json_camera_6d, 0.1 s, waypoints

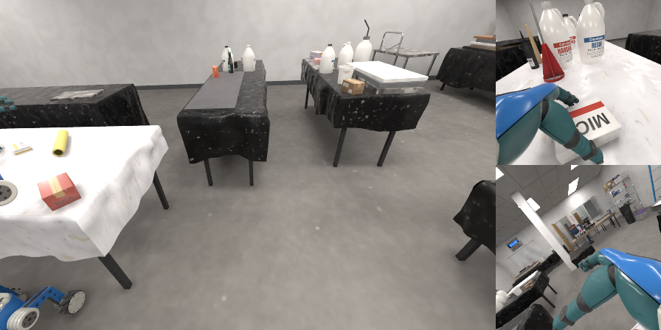R -792 -208 675, 60 -31 74, 80 32 -51, 96, tips 15 -12 123, 21 106 124, 4 106 125. L -1520 -88 1205, -13 39 91, 95 -21 22, 96, tips 15 9 124, 21 -103 125, 4 -104 125. Base. Camera 1349, -4 -81 -58
{"right": {"position": [-0.792, -0.208, 0.675], "rotation": [0.081, -0.897, -0.434, 0.800, 0.318, -0.509], "gripper": 0.096, "thumb": [0.015, -0.012, 0.123], "index": [0.021, 0.106, 0.124], "middle": [0.004, 0.106, 0.125]}, "left": {"position": [-1.520, -0.088, 1.205], "rotation": [-0.278, -0.896, 0.346, 0.952, -0.209, 0.224], "gripper": 0.096, "thumb": [0.015, 0.009, 0.124], "index": [0.021, -0.103, 0.125], "middle": [0.004, -0.104, 0.125]}, "base": [0.000, 0.000, 0.000]}

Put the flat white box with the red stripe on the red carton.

{"right": {"position": [-0.793, -0.208, 0.675], "rotation": [0.080, -0.897, -0.435, 0.800, 0.318, -0.509], "gripper": 0.096, "thumb": [0.015, -0.012, 0.123], "index": [0.021, 0.106, 0.124], "middle": [0.004, 0.106, 0.125]}, "left": {"position": [-1.520, -0.083, 1.209], "rotation": [-0.277, -0.898, 0.343, 0.953, -0.209, 0.221], "gripper": 0.095, "thumb": [0.015, 0.006, 0.124], "index": [0.021, -0.101, 0.125], "middle": [0.004, -0.101, 0.125]}, "base": [0.000, -0.001, 0.000]}
